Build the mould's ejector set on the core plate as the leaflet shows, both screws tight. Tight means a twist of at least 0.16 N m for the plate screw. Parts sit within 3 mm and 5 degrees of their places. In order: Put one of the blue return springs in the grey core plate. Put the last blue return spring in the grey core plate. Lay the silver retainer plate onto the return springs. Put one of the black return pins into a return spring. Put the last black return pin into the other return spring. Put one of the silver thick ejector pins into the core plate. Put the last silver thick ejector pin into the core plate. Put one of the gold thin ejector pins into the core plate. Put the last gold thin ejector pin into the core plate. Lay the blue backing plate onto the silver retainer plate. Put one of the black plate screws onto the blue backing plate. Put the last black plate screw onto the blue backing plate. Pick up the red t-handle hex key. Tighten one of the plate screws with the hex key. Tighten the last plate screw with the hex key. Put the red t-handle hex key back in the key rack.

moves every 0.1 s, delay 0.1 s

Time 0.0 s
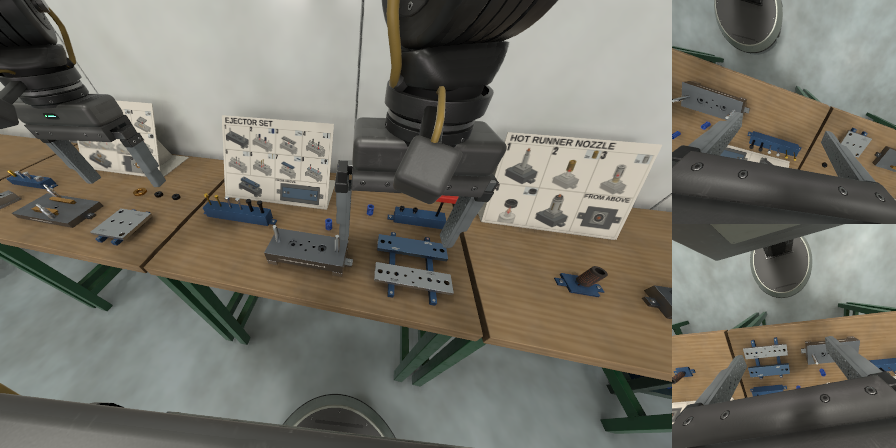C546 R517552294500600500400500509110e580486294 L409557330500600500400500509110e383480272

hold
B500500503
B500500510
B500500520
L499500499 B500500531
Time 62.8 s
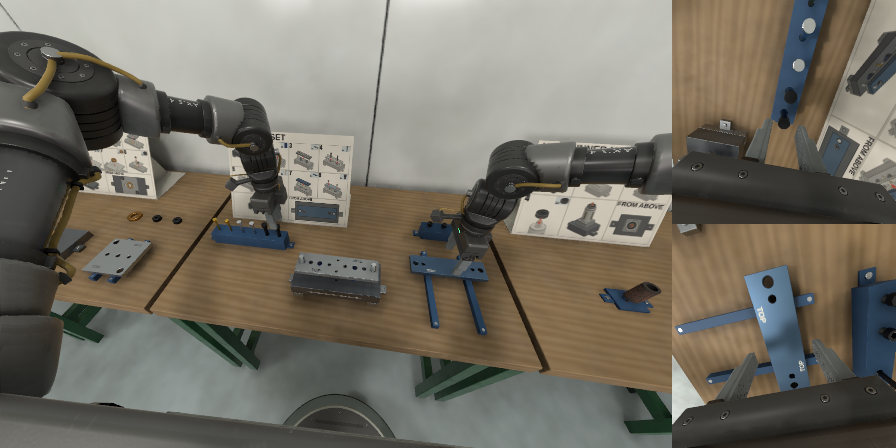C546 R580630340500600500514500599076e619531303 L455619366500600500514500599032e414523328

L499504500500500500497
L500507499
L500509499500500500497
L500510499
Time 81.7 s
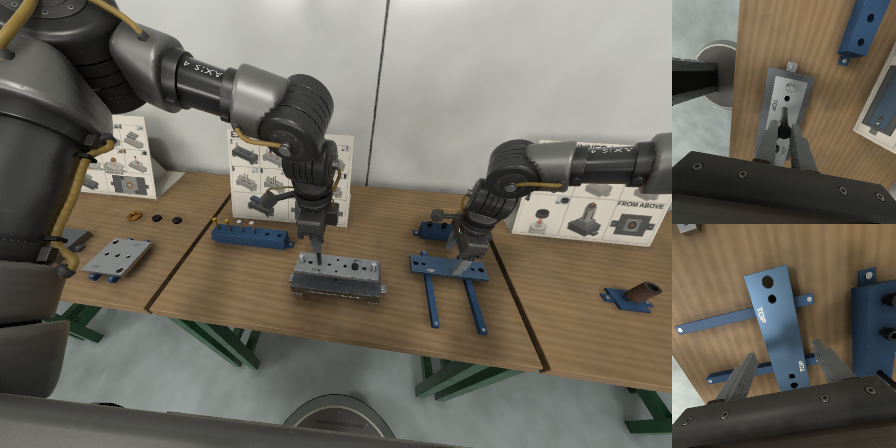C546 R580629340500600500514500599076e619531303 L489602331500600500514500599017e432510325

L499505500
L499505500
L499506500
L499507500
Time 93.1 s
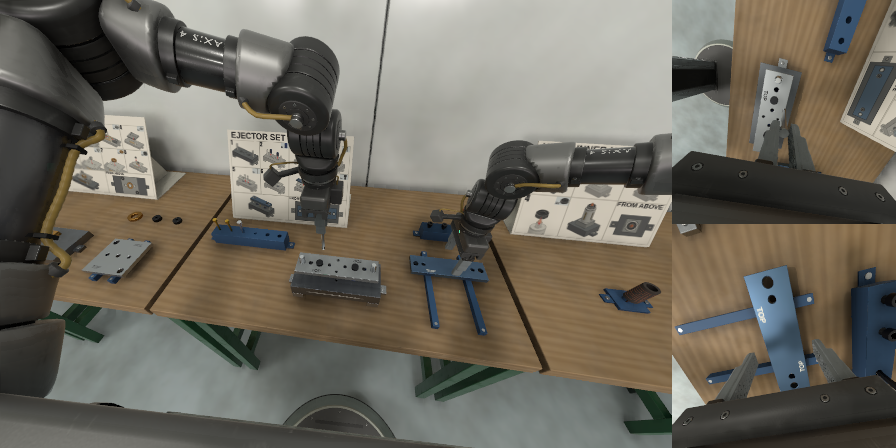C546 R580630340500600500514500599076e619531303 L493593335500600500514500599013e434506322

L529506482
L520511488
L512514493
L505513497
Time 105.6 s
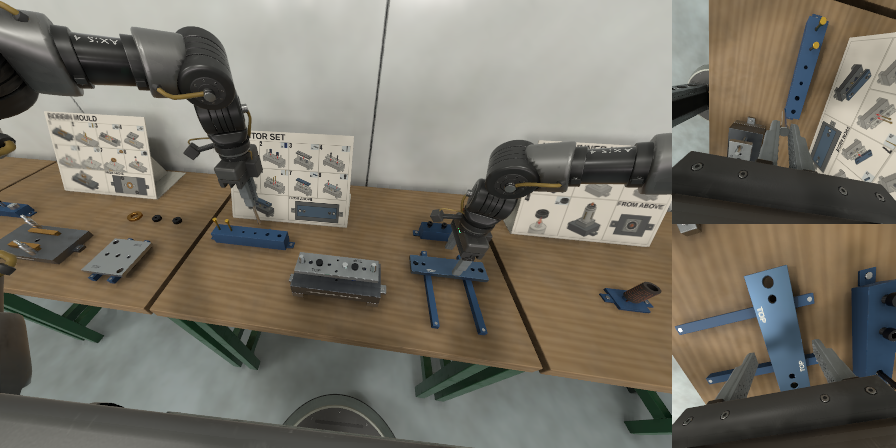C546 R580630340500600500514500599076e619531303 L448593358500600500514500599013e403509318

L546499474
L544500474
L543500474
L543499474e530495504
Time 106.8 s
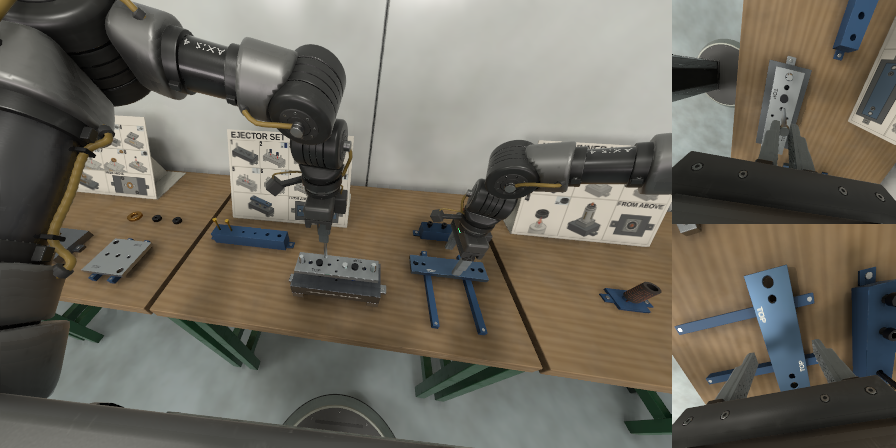C546 R580630340500600500514500599076e619531303 L494595331499600500514500599013e435508324

L501509499
hold
L500501500
L500500500
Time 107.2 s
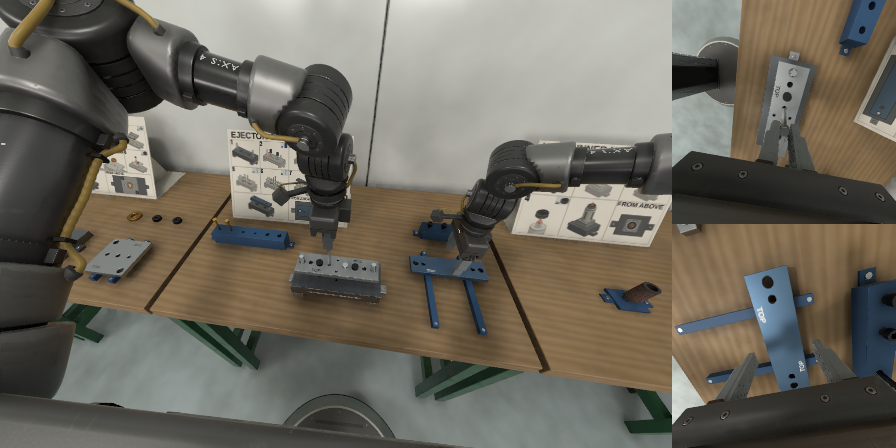C546 R580630340500600500514500599076e619531303 L495599330500600500514500599013e437510325

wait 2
L500501500
L500503500
L500505500
L500505500
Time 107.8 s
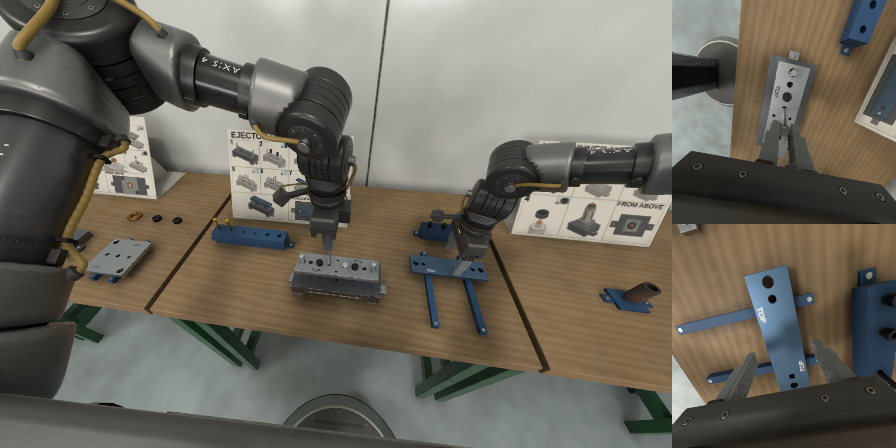C546 R580630340500600500514500599076e619531303 L495600330500600500514500599013e437510325

L500506500
L500506499
L500506499
L500506499
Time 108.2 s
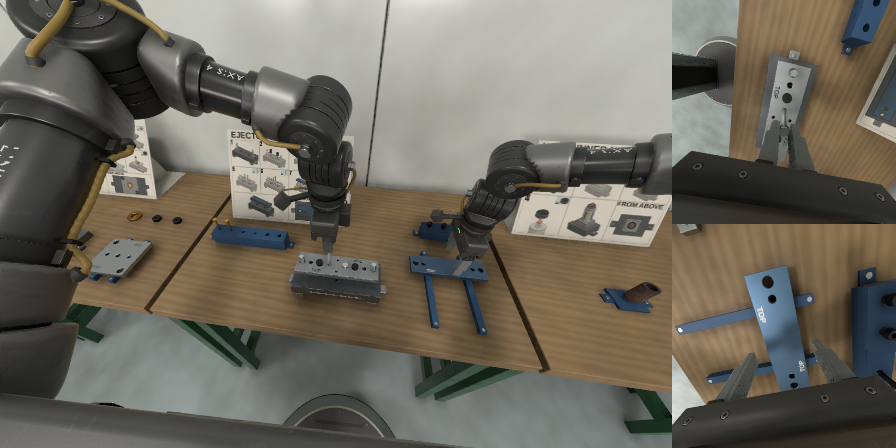C546 R580630340500600500514500599076e619531303 L495603330500600500514500599013e437512326

L500506500
L500506500
L500506500
L500506500
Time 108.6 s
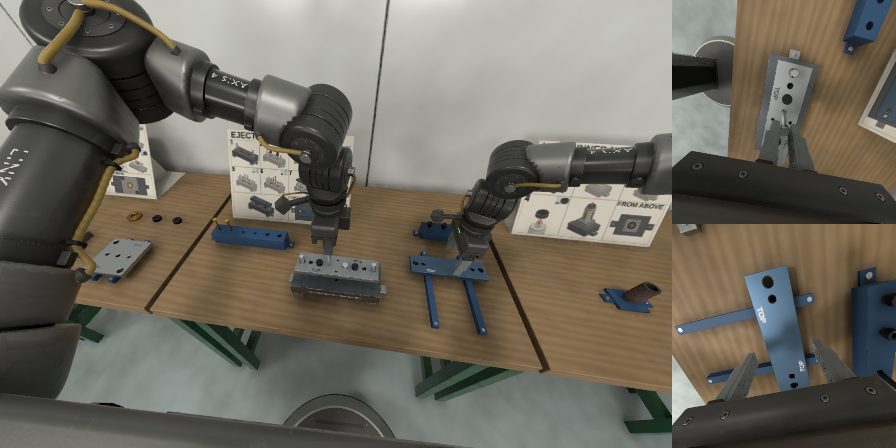C546 R580630340500600500514500599076e619531303 L495605330500600500514500599013e438514326

L500506500
L500506500
L500507500
L500507500
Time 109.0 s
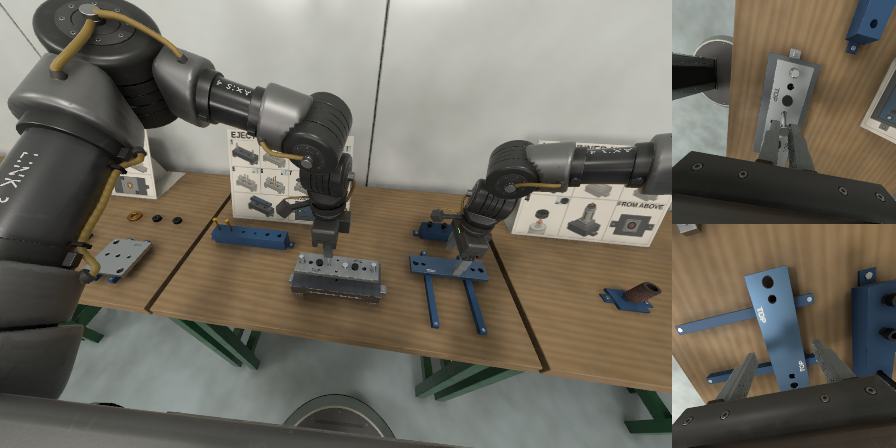C546 R580630340500600500514500599076e619531303 L495607330500600500514500599013e438515327

L500506500
L500506500
L500506500
L500507500
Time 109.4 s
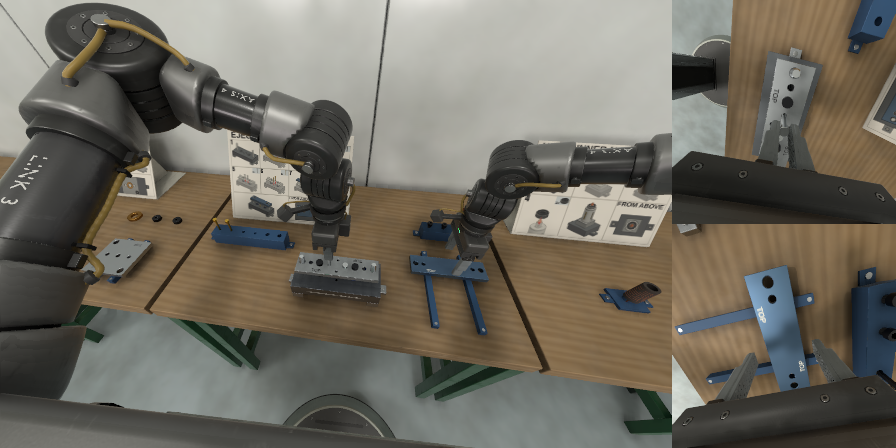C546 R580630340500600500514500599076e619531303 L495610330500600500514500599013e438517328

L500506500
L500506500
L500506500
L500507500
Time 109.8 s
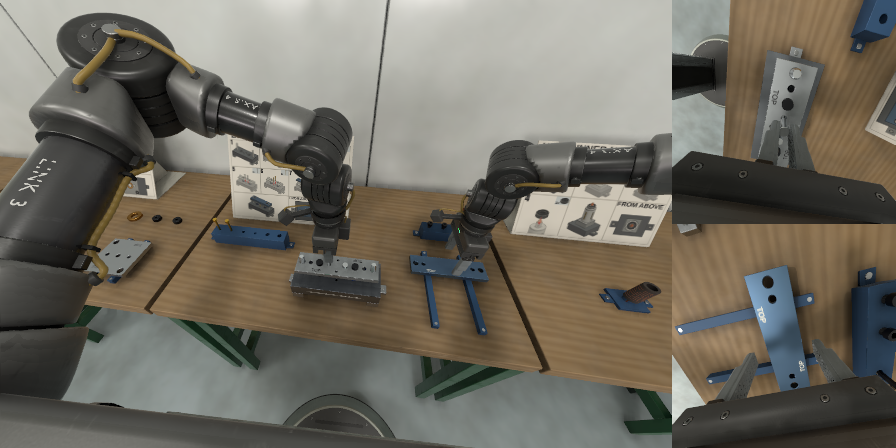C546 R580630340500600500514500599076e619531303 L495612330500600500514500599013e439519329

L500507500
L500507500
L500506500
L500506500
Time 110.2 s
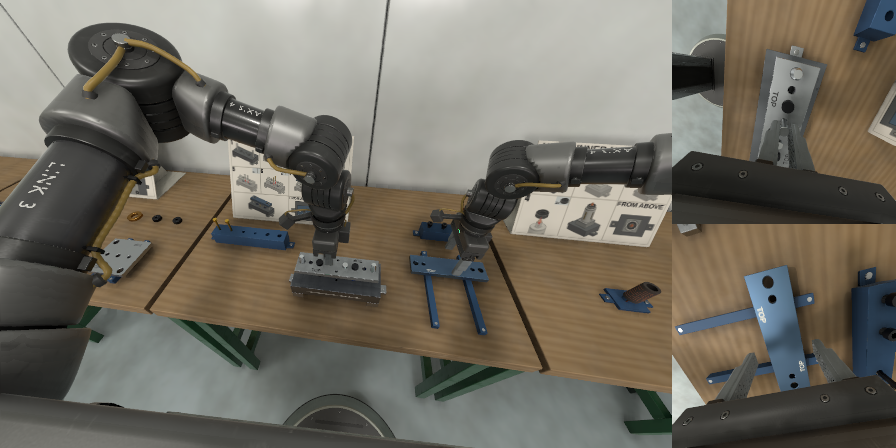C546 R580630340500600500514500599076e619531303 L495616330500600500514500599013e439521329

L500506500
L500507500
L500507500e502501500
L500506500
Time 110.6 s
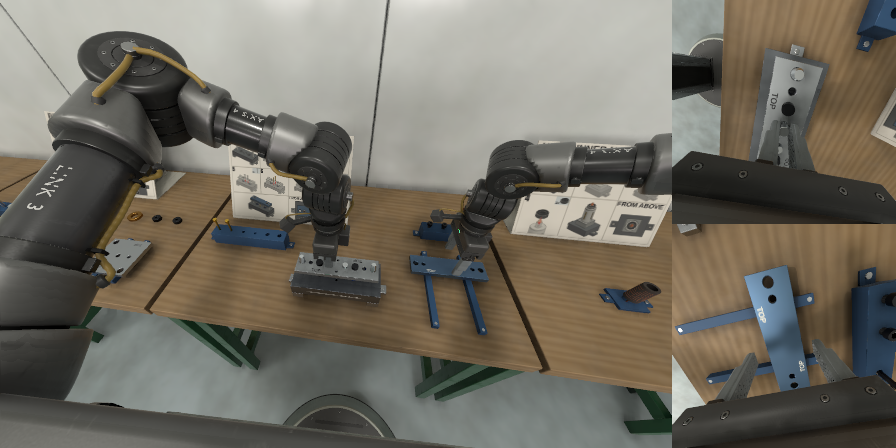C546 R580630340500600500514500599076e619531303 L495618330500600500514500599013e439523330

L500505500
L500504500
hold
hold
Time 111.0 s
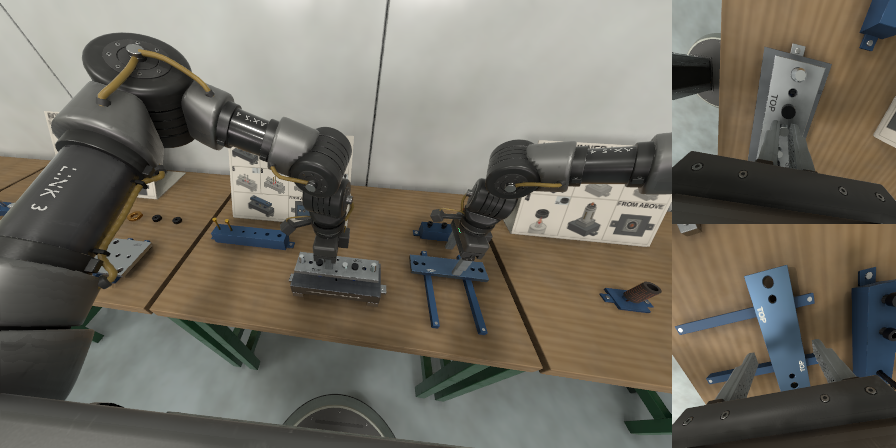C546 R580630340500600500514500599076e619531303 L495620330500600500514500599013e440523330

hold
L500500500500500500511
hold
hold
hold
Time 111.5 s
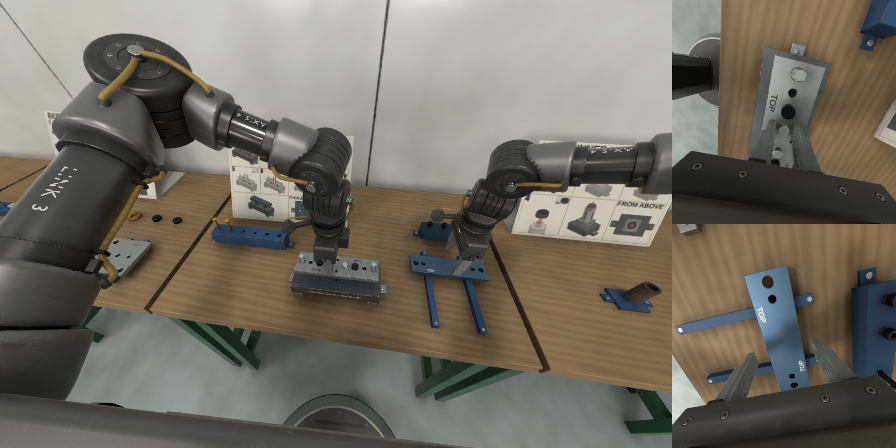C546 R580630340500600500514500599076e619531303 L495620330500600500514500599024e440524330

L500498500
L499494500
L499492500
hold
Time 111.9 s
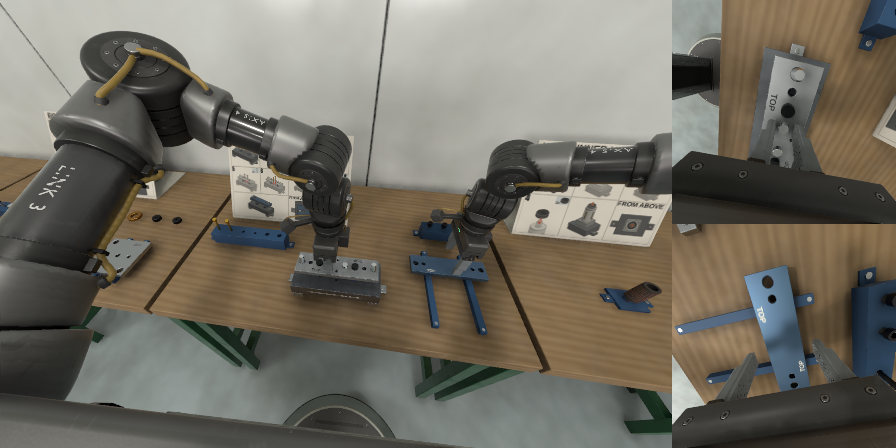C546 R580630340500600500514500599076e619531303 L495619330500600500514500599024e440523330

L500498500
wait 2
L500497500
L499494500
L497488501
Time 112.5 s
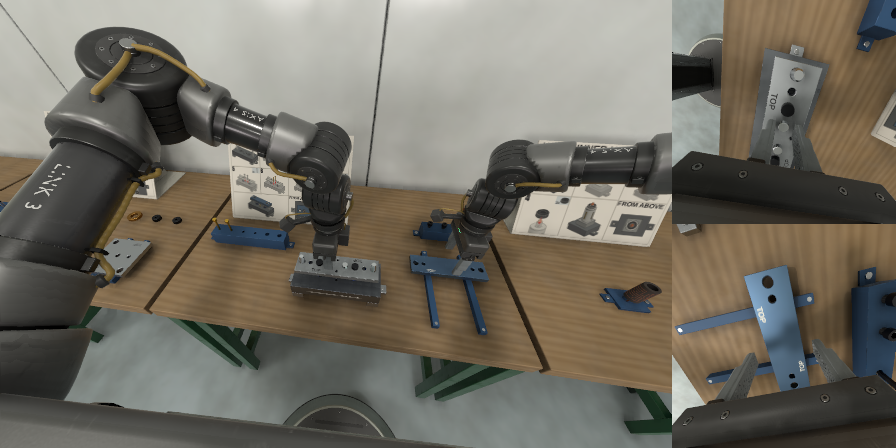C546 R580630340500600500514500599076e619531303 L495617330500600500514500599024e440522330

L493484502
L485484507
L476488512
L466493518
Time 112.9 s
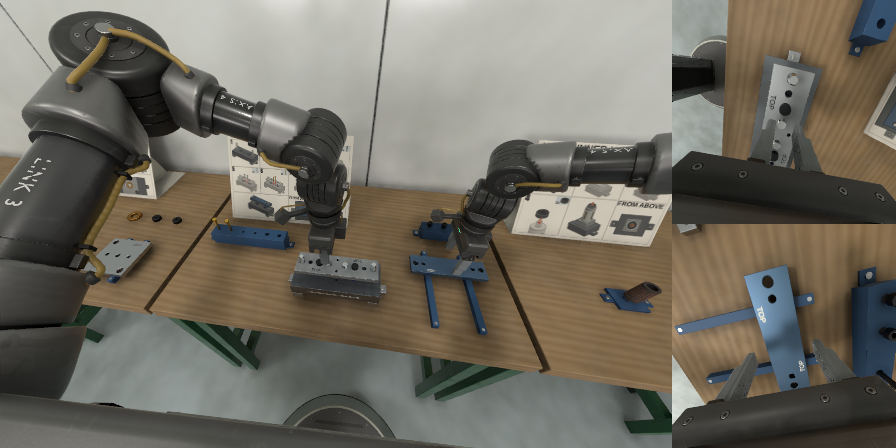C546 R580630340500600500514500599076e619531303 L492612332500600500514500599024e436518329

L460498521
L458500523e464499496
L458501524
L458500523
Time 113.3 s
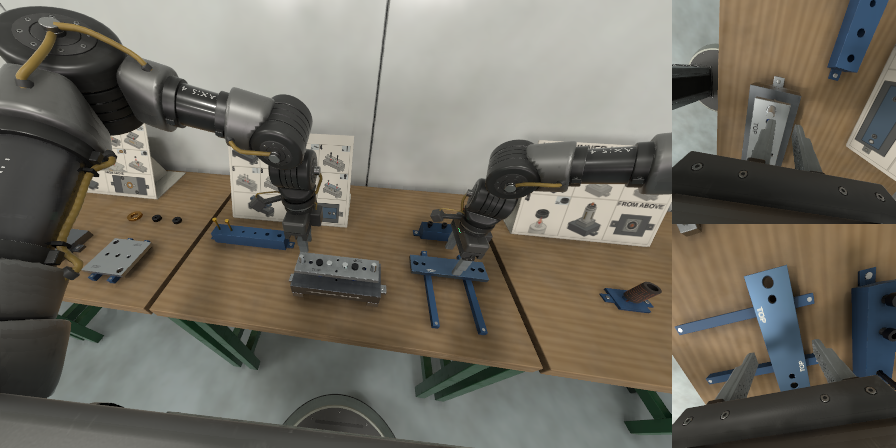C546 R580630340500600500514500599076e619531303 L478611339500600500514500599024e423518327

L457500521
L456499521
L456499521e470500491
L456500522
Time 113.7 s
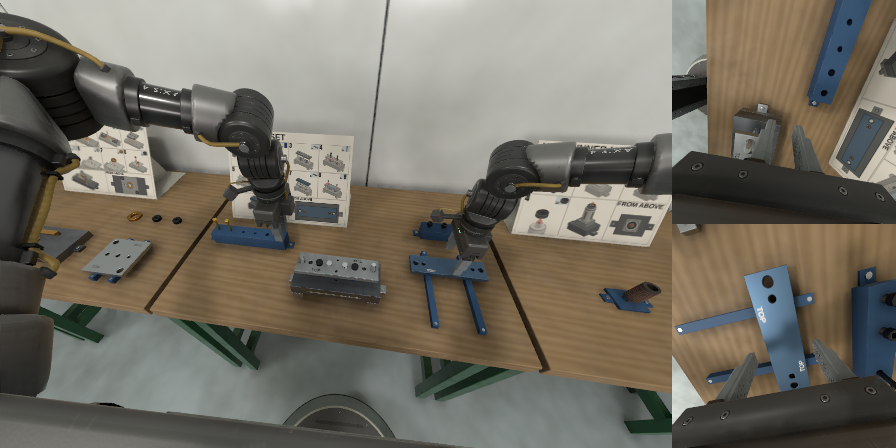C546 R580630340500600500514500599076e619531303 L462611348500600500514500599024e409519325

L457500522
L457501522
L456500521
L456500521e481500491
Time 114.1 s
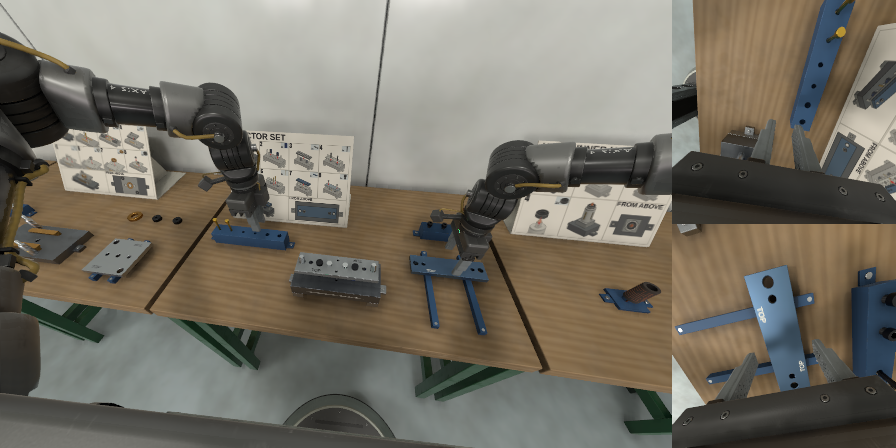C546 R580630340500600500514500599076e619531303 L447611356500600499514500599024e399520322

L456499521
L456499522
L458501521
L464506519
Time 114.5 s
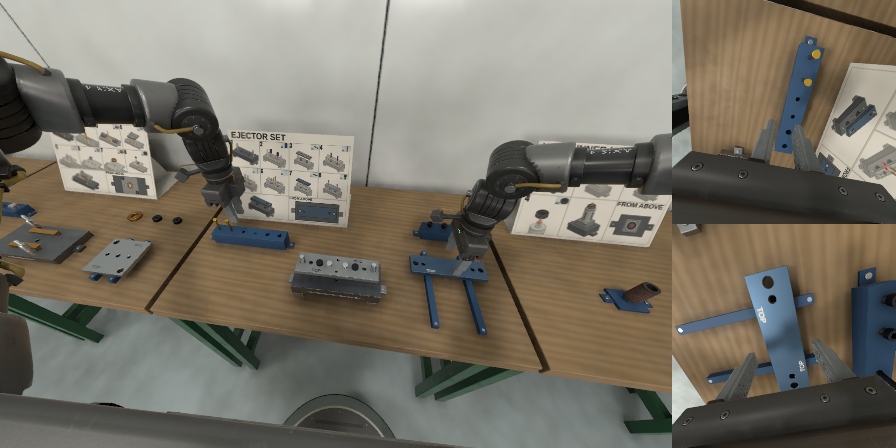C546 R580630340500600500514500599076e619531303 L428611365500600499514500599024e393520319

L471512517
L482517511e495517503
L492519505
L498515501
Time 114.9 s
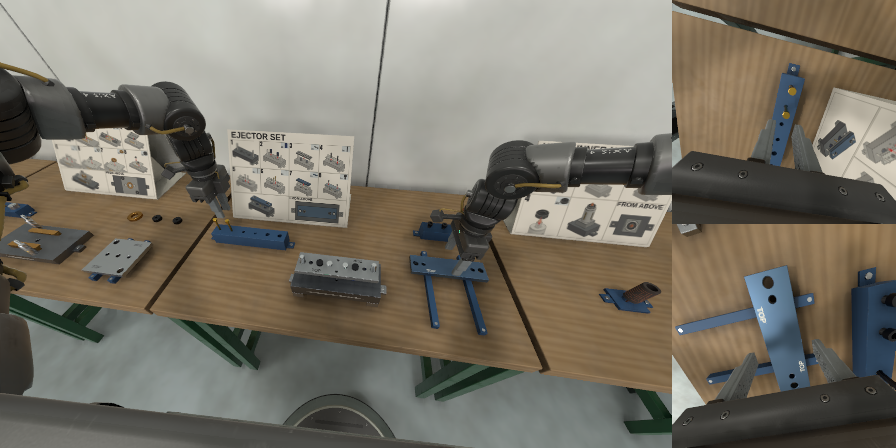C546 R580630340500600500514500599076e619531303 L416615371500600499514501599024e390525319

L500510501
L500508500
L500510500
L500511500
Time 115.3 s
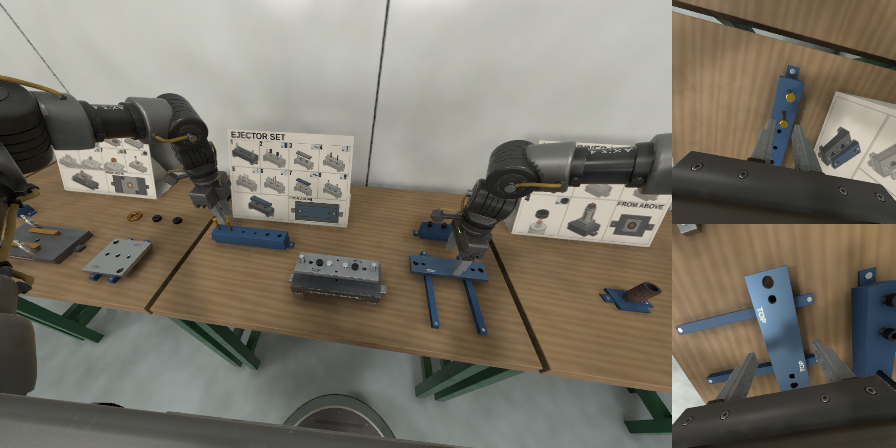C546 R580630340500600500514500599076e619531303 L415620372500600500514500599024e390528320

L500511500
L500509499
L500507499
hold
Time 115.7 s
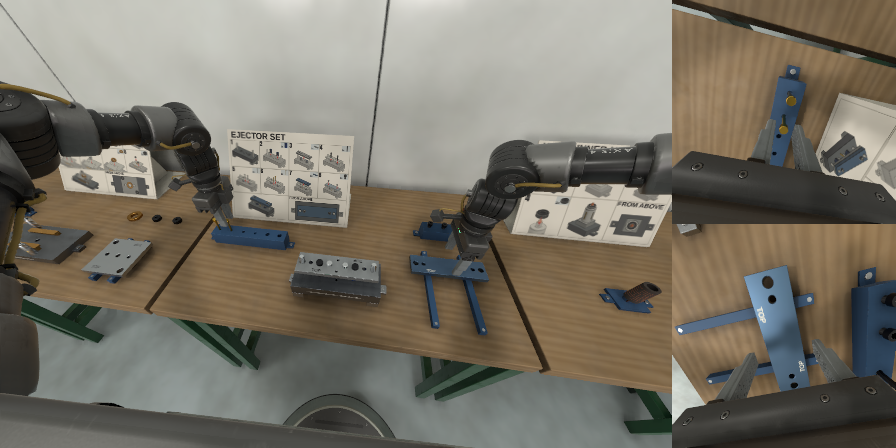C546 R580630340500600500514500599076e619531303 L415624372500600500514500599024e390531321

hold
hold
L500500500500500500497
hold
hold
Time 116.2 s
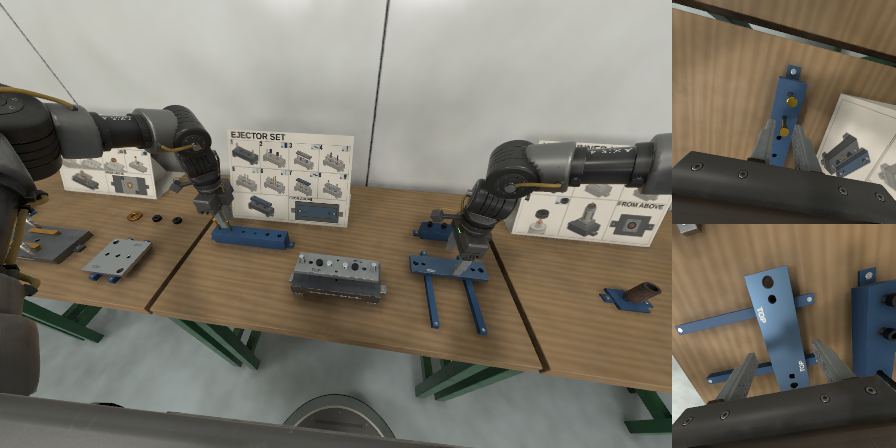C546 R580630340500600500514500599076e619531303 L415625372500600500514500599024e390532321

L500499500500500500497
hold
L500499500500500500497
hold
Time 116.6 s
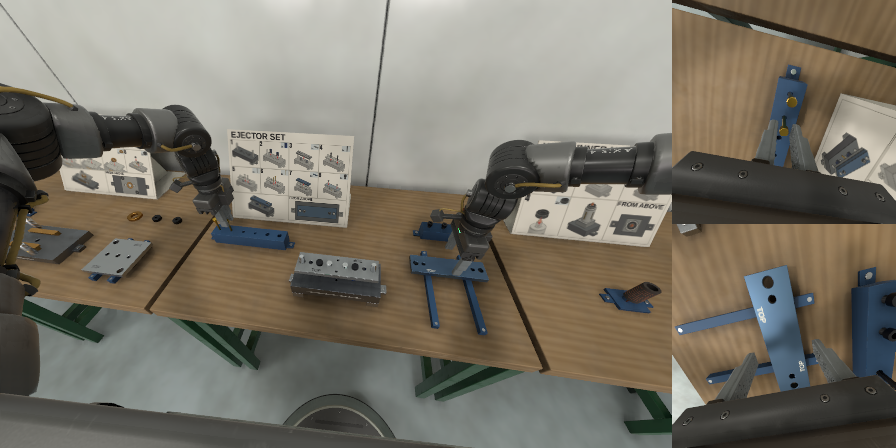C546 R580630340500600500514500599076e619531303 L415625372500600500514500599015e390532321

L500500500500500500497
hold
L500500500500500500497
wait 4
L500498499
L500495499
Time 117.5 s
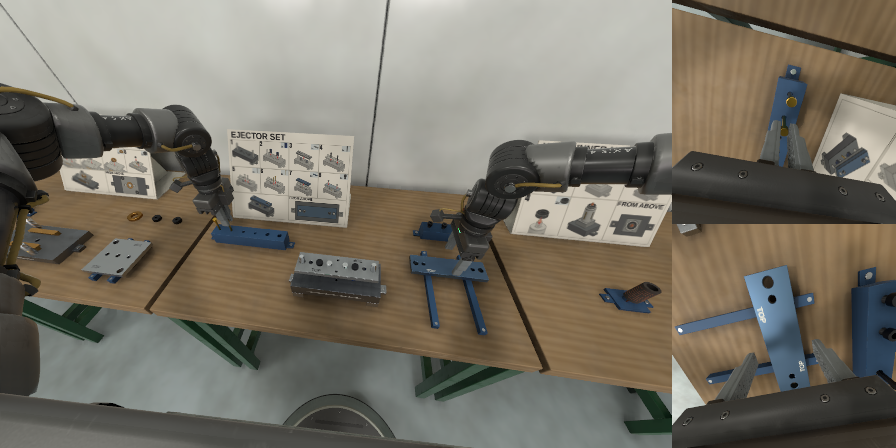C546 R580630340500600500514500599076e619531303 L415625372500600500514500599011e390532321

L500489500
L500484501
L500477501
L501472500
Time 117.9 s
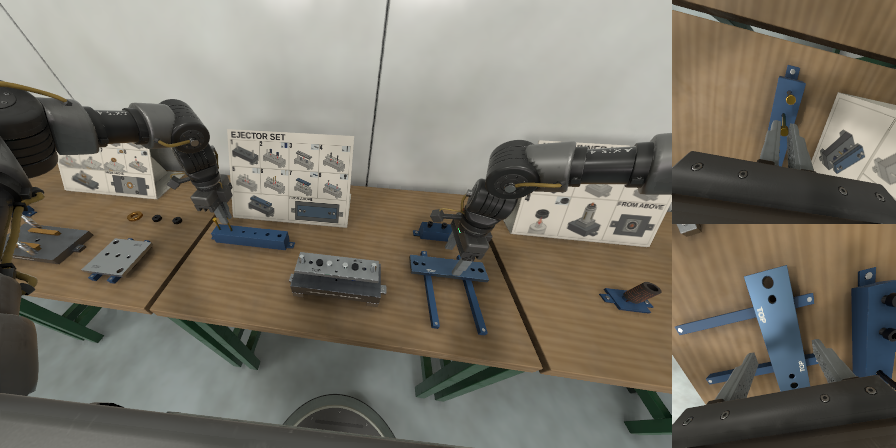C546 R580630340500600500514500599076e619531303 L415621372500600500514500599011e390530320

L502466500
L503462499
L509458496
L516458491e506473492
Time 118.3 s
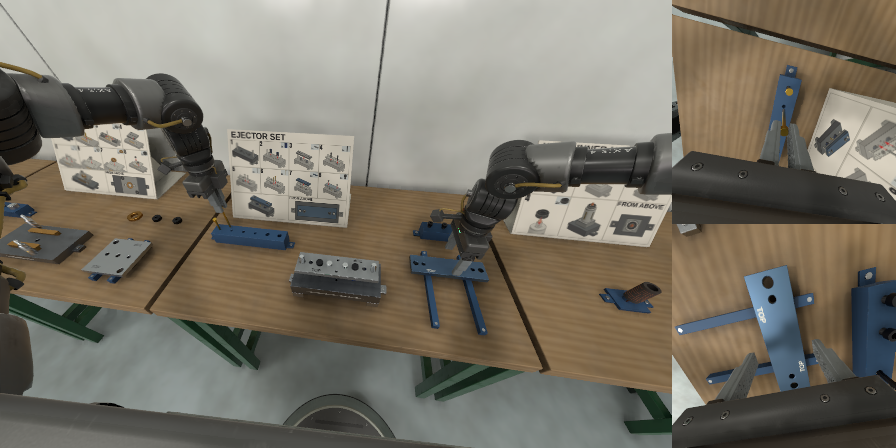C546 R580630340500600500514500599076e619531303 L416609372500600500514500599011e390523318

L526465485
L534474480500500500500e510474492
L539486477
L542493476
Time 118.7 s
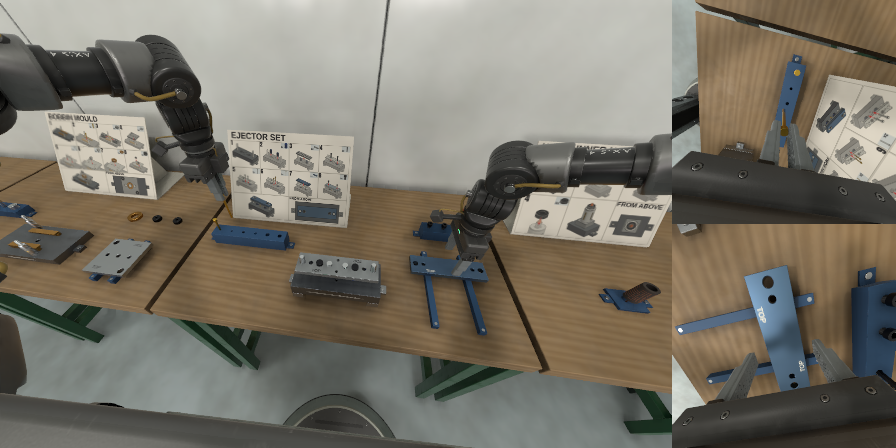C546 R580630340500600500514500599076e619532303 L423596368500600500514500599011e393514316

L544498475e513493503
L546501475
L546501475
L545500475
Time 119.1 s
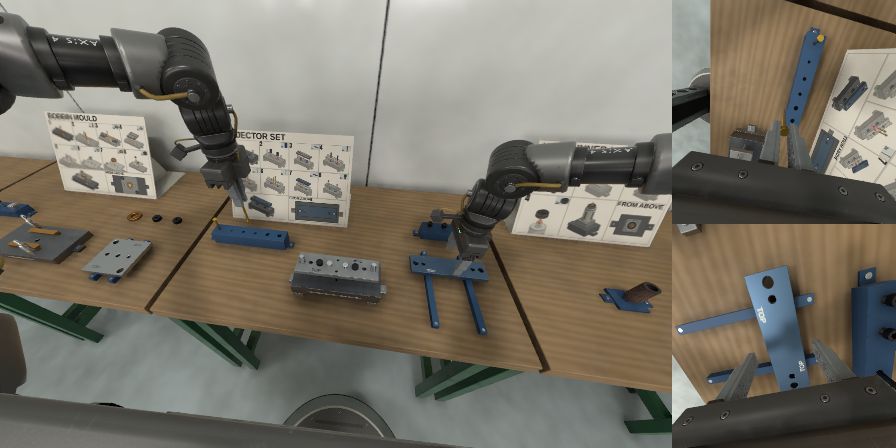C546 R580630340500600500514500599076e619531303 L442593357500600500514500599011e398509316

L544500475
L543500475e525495506
L543501475
L544500475
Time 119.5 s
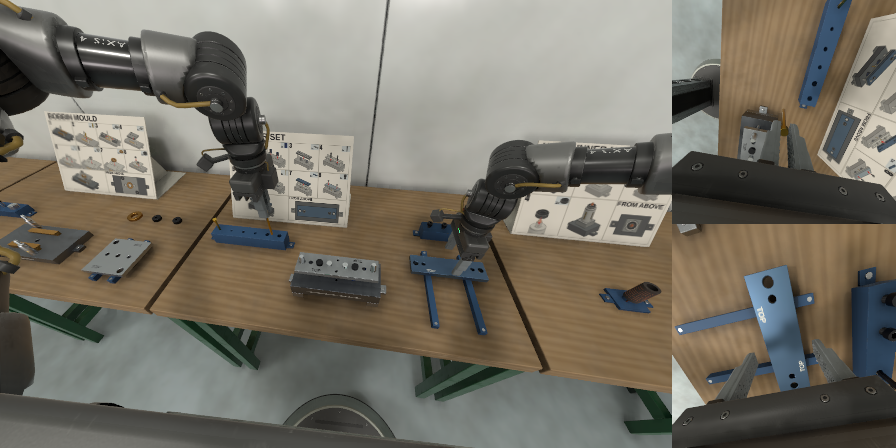C546 R580630340500600500514500599076e619531303 L457594349500600500514500599011e407508319

L545500475
L543500476
L544500476e536495504
L543500477
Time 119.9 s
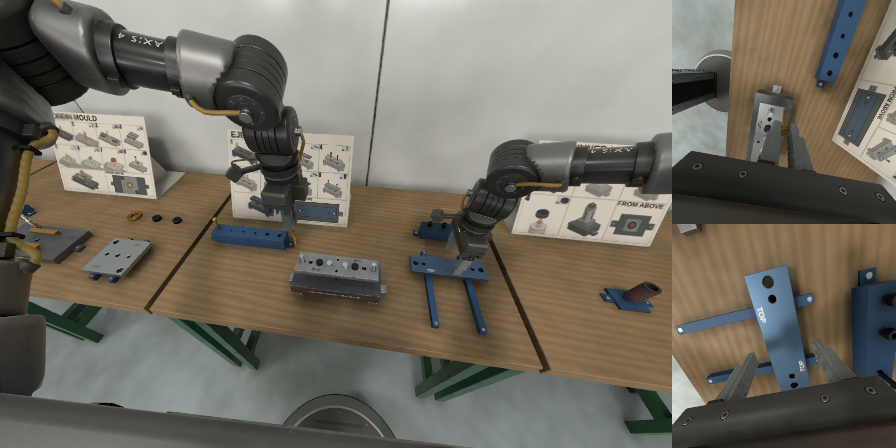C546 R580629340500600500514500599076e619531303 L474593339500600500514500599011e419507322

L541499478
L537500479
L532504482
L525509486
